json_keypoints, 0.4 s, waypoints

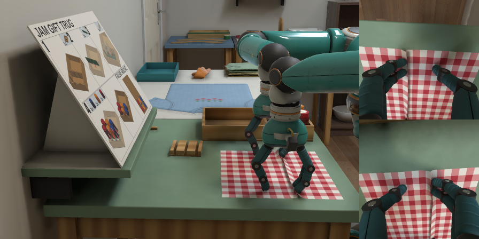R 398 112 17, 0 1 -100, -100 1 0, 47, tips 0 -33 146, 12 32 146, -12 31 147. L 398 315 17, -1 0 -100, 100 -1 -1, 49, tips 0 34 146, 12 -32 147, -12 -32 147. Base. Camera 554 1190 427, 6 -95 -29, -100 -6 -1
{"right": {"points": [398.4, 111.2, 136.9, 431.8, 112.0, 16.8, 364.5, 112.8, 17.0], "thumb": [0.0, -33.0, 145.6], "index": [11.5, 31.7, 146.3], "middle": [-11.5, 31.2, 146.6]}, "left": {"points": [399.1, 315.2, 136.9, 432.5, 314.9, 16.6, 363.6, 315.4, 17.2], "thumb": [0.0, 34.4, 145.6], "index": [11.5, -31.5, 146.5], "middle": [-11.5, -31.8, 146.6]}, "base": [0.0, 0.0, 0.000]}

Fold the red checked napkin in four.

{"right": {"points": [399.3, 111.7, 132.9, 422.9, 112.1, 12.7, 373.5, 112.6, 13.1], "thumb": [0.0, -22.8, 143.6], "index": [11.5, 24.5, 145.3], "middle": [-11.5, 23.9, 145.6]}, "left": {"points": [399.4, 316.1, 133.8, 421.8, 315.9, 13.3, 372.2, 316.2, 14.3], "thumb": [0.0, 23.1, 143.7], "index": [11.5, -24.2, 145.5], "middle": [-11.5, -23.2, 145.6]}}
